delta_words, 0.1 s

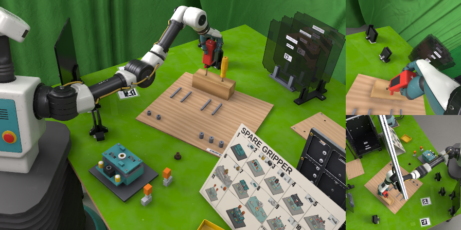R 182 871 1453, 2 100 3, 75 -3 66, 35, tips 4 28 124, 22 74 125, 5 80 127, -13 69 122, -28 69 109. Base. Camera 1088, 2 66 75, 100 -3 0

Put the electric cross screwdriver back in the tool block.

R down 5 near 1 tipaway 0 close 15t511542481i498478494m499479494r500498499l500500500 B500500500
